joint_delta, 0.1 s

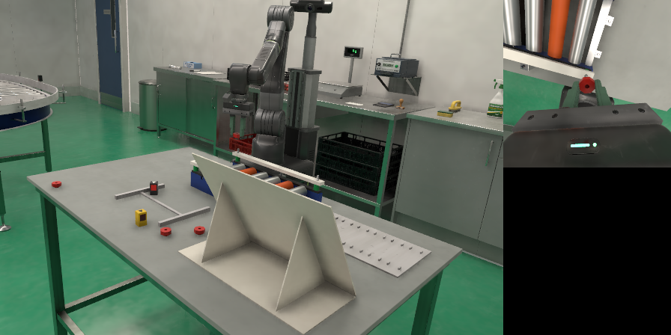R joints -27 0 118 0 62 6, 306 55 181, 0 0 -100, 37 -93 0, 29. Torso joints 456. Base. Camera 1420 1218 569, -68 -66 -31, -71 71 6

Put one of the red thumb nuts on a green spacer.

R493493523504485486485
